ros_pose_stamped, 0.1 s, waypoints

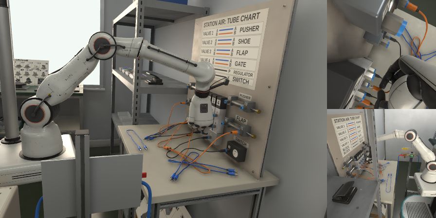R 747 -135 981, 32 71 -62, -15 -61 -78, 0, tips 24 54 155, 26 79 157, 9 64 89, -14 61 80, -31 59 72. Base. Camera 74 -988 1311, 46 85 -24, 88 -46 8
pose: {position: {x: 0.7468, y: -0.1355, z: 0.9807}, orientation: {x: -0.889, y: 0.140, z: -0.116, w: 0.420}}
gripper: {position: 0.0000}
thumb: {thumb_x: 0.0237, thumb_y: 0.0539, thumb_z: 0.1550}
index: {index_x: 0.0263, index_y: 0.0787, index_z: 0.1574}
middle: {middle_x: 0.0092, middle_y: 0.0637, middle_z: 0.0895}
ring: {ring_x: -0.0140, ring_y: 0.0615, ring_z: 0.0797}
little: {little_x: -0.0315, little_y: 0.0594, little_z: 0.0721}
base: {forward: 0.0000, left: 0.0000, turn_left: 0.000}

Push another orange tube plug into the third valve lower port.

pose: {position: {x: 0.7467, y: -0.1358, z: 0.9810}, orientation: {x: -0.889, y: 0.139, z: -0.118, w: 0.420}}
gripper: {position: 0.0001}
thumb: {thumb_x: 0.0270, thumb_y: 0.0724, thumb_z: 0.1446}
index: {index_x: 0.0299, index_y: 0.0601, index_z: 0.1458}
middle: {middle_x: 0.0092, middle_y: 0.0638, middle_z: 0.0899}
ring: {ring_x: -0.0144, ring_y: 0.0610, ring_z: 0.0803}
little: {little_x: -0.0308, little_y: 0.0595, little_z: 0.0725}
base: {forward: 0.0001, left: 0.0003, turn_left: 0.000}
